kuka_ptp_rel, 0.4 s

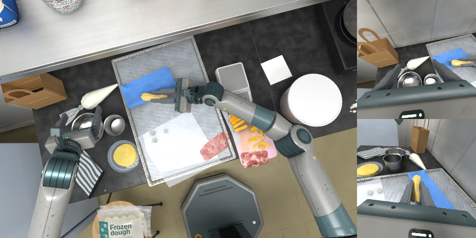R joints 72 4 -68 60 -90 42 -30, 797 210 82, 29 81 -50, 94 -34 0, 23. L joints 103 64 -92 94 74 -60 -148, 770 464 222, 70 -3 -72, -5 -100 0, 110. Torso joints 656. Camera 588 154 965, 10 -2 -99, -25 -97 -1

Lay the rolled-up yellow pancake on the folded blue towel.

R: PTP_REL {A1 0.62, A2 -5.72, A3 1.65, A4 -12.74, A5 1.57, A6 -1.88, A7 -5.37}
R: GRIP(22.8)
L: PTP_REL {A1 0.03, A2 0.00, A3 0.00, A4 0.07, A5 -0.04, A6 -0.05, A7 0.07}
